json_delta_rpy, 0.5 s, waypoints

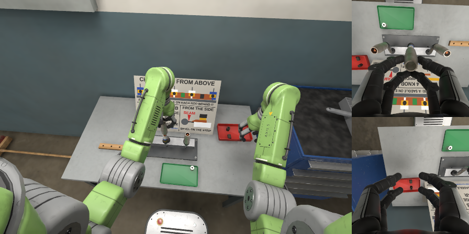R 464 -283 1042, 0 0 -100, -1 100 0, 35, tips 18 -26 146, 18 26 146, -18 26 146, -18 -25 146. L 495 91 1052, 0 0 -100, 0 100 0, 23, tips 18 20 146, 18 -19 146, -18 -4 146, -18 6 146. Base. Head 5 55. Camera 105 5 1662, 57 5 -82, 9 -100 0

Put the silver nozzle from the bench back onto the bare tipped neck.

{"right": {"rotation": {"roll": -0.1, "pitch": 0.0, "yaw": 0.0}, "thumb": {"thumb_x": 0.0, "thumb_y": -0.1, "thumb_z": 0.0}, "index": {"index_x": 0.0, "index_y": -0.1, "index_z": -0.3}, "middle": {"middle_x": 0.0, "middle_y": 0.2, "middle_z": 0.0}, "ring": {"ring_x": 0.0, "ring_y": -0.2, "ring_z": 0.0}}, "left": {"position": {"x": 0.9, "y": 1.7, "z": -8.1}, "grip": 0.07, "thumb": {"thumb_x": 0.1, "thumb_y": -17.1, "thumb_z": -6.8}, "index": {"index_x": 0.0, "index_y": 24.4, "index_z": -10.1}, "middle": {"middle_x": 0.0, "middle_y": 25.6, "middle_z": -15.3}, "ring": {"ring_x": 0.0, "ring_y": -25.0, "ring_z": -14.0}}, "base": {"forward": 0.1, "left": 0.0, "turn_left": 0.0}, "head": {"pan": 0.1, "tilt": 0.0}}
